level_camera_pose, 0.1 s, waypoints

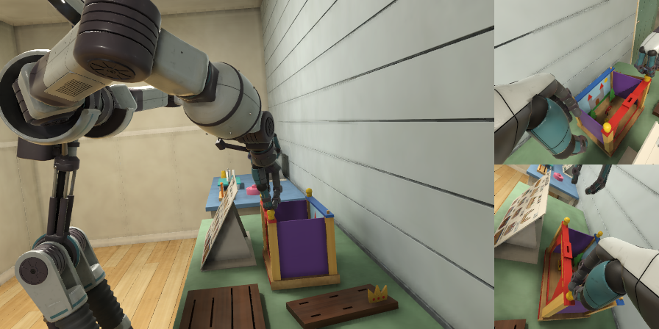R 40 239 1100, 0 100 0, 38 0 93, 0, tips 19 56 150, 31 63 154, 6 65 153. L 41 150 1443, -12 96 -27, -91 0 41, 38, tips 21 -29 153, 30 -87 154, 6 -87 155. Base. Camera 1252, -1 11 99, 100 9 0
R510560525500600500538500593000t500500500i500500500m500500500 L510538611488596473409500541038t500500500i500500500m500500500 B500500500

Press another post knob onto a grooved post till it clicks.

R510560525500600501538499593028t503475503i500520501m500516501 L510537611488596473408500540039
